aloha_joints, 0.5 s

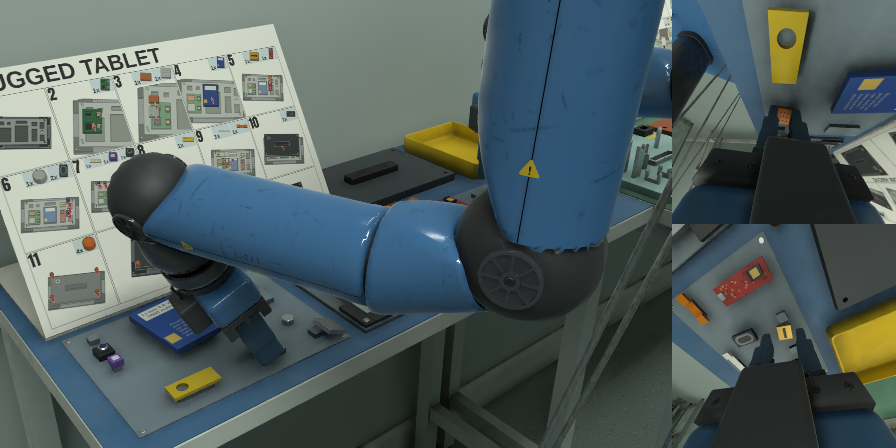R joints 8 9 88 0 -96 -80, 487 -271 35, 0 0 -100, 95 -31 0, 34. L joints 24 -6 97 25 -102 61, 372 241 21, 0 -46 -89, 99 -12 6, 19. Torso joints 751. Base. Camera -173 591 487, 69 -57 -45, -64 -77 0
[0.412, -0.103, 1.695, 0.442, -1.775, 1.073, 0.20, 0.135, 0.150, 1.528, -0.002, -1.679, -1.396, 0.36, 0.751, 0.000, 0.000, 0.000]

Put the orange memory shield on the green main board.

[0.346, -0.117, 1.786, 0.422, -1.803, 1.169, 0.00, 0.135, 0.150, 1.527, -0.001, -1.678, -1.396, 0.36, 0.751, 0.000, 0.000, 0.000]
